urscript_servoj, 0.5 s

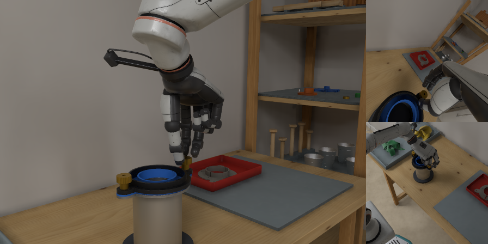R joints -22 12 102 -66 83 79, 604 71 197, 1 -4 -100, 44 -90 4, 35, tips 21 38 176, 33 94 177, 9 94 177, -14 57 86, -30 55 78. Torso joints 505. Base. Camera 26 574 404, 74 -64 -18, -65 -76 0
servoj([-0.3888, 0.2018, 1.7855, -1.1479, 1.4404, 1.3717])
rq_move(189)
set_thumb([0.021, 0.038, 0.176])
set_index([0.033, 0.094, 0.177])
set_middle([0.009, 0.094, 0.177])
set_ring([-0.014, 0.057, 0.086])
set_little([-0.030, 0.055, 0.078])
set_torso([0.505])
set_base([0.000, 0.000, 0.0000])

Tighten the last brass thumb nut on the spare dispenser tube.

servoj([-0.2285, -0.0403, 2.0698, -0.7878, 0.6883, 0.7847])
rq_move(191)
set_thumb([0.021, 0.039, 0.177])
set_middle([0.009, 0.094, 0.178])
set_ring([-0.014, 0.057, 0.093])
set_little([-0.030, 0.056, 0.084])
set_base([0.000, 0.000, 0.0003])
